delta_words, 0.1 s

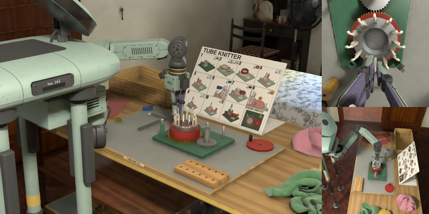R 66 646 1716, 0 100 1, -68 1 -73, 4. Base. Camera 763, 0 34 94, 100 -1 0

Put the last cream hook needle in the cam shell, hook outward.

R down 4 tipaway 0 open 15 B500500500
